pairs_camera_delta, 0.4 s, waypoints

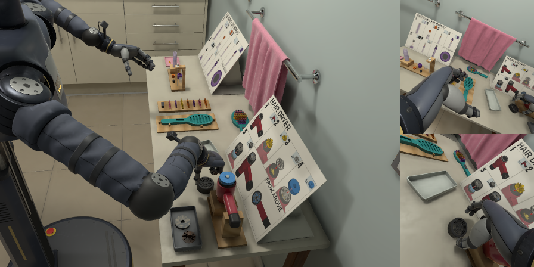R 21 144 1164, -6 77 63, 71 -41 57, 70, tips 15 4 124, 24 89 126, 6 89 126, -10 40 66, -21 39 59. L -232 -254 1325, 52 84 -12, -74 38 -55, 88, tips 15 5 124, 21 -98 126, 4 -98 125, -13 -99 122, -28 -99 105. Base. Camera 909, 6 -77 -63

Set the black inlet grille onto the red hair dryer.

R: position x=-3 y=+34 z=+28 grip=-1 thumb thumb_x=+0 thumb_y=+0 thumb_z=+0 index index_x=+0 index_y=+0 index_z=+0 middle middle_x=+0 middle_y=+0 middle_z=+0 little little_x=+0 little_y=+0 little_z=+0 | L: position x=+0 y=+0 z=+0 grip=+1 thumb thumb_x=+0 thumb_y=+0 thumb_z=+0 index index_x=+0 index_y=-1 index_z=+0 ring ring_x=+0 ring_y=+0 ring_z=+0 little little_x=+0 little_y=+0 little_z=+0 | base forward=+0 left=+0 turn_left=+0.0
